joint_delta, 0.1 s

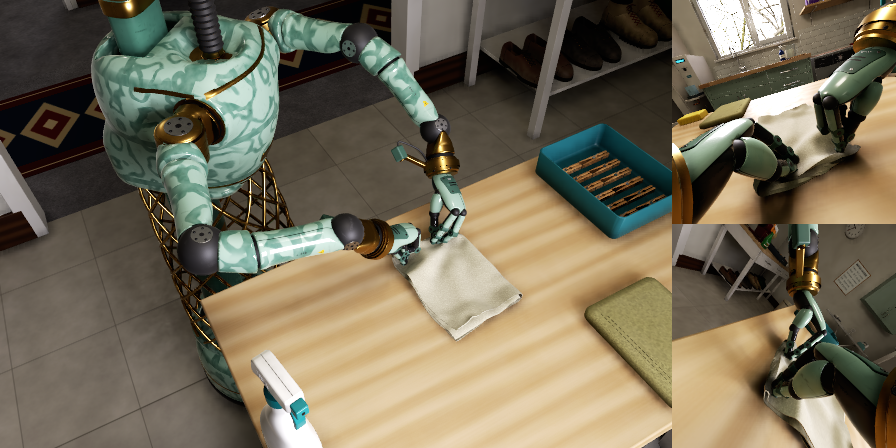R joints 85 61 86 100 -82 -37 -17, 452 -164 796, 10 11 -99, 65 74 15, 0, tips 11 37 105, 16 42 105, 5 38 53. L joints 106 -15 15 53 -112 30 115, 497 -106 800, -19 -50 -84, -83 55 -14, 0, tips 13 -36 104, 20 -40 105, 5 -40 105. Torso joints 566. Camera 591 -831 1626, -25 63 -73, 95 31 -6

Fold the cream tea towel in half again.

R499500500499500501499500t504515495i501485493m500500500 L489506479471488525520501t501489496i497505498m499505497
